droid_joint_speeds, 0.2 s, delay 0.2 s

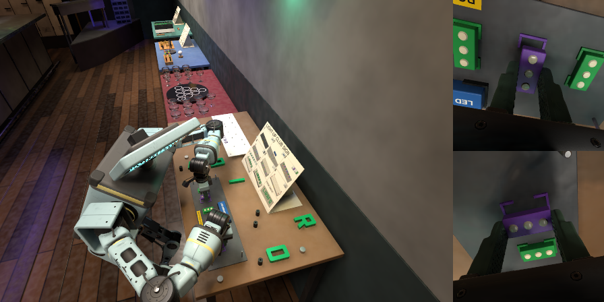R joints 127 47 -95 117 99 -82 -40, 441 -168 48, -6 13 -99, -94 -33 1, 49. L joints 122 32 -88 135 89 -93 122, 347 104 48, 7 3 -100, -33 94 1, 23. Torso joints 359. Base. Camera 544 -743 1018, -8 78 -62, 100 8 -2

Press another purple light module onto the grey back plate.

[0.00, -0.01, 0.00, 0.00, 0.00, 0.00, 0.01, 0.65, 0.00, 0.01, 0.00, 0.00, 0.00, 0.00, 0.00, 0.99, 0.000, 0.000, 0.000, 0.00]
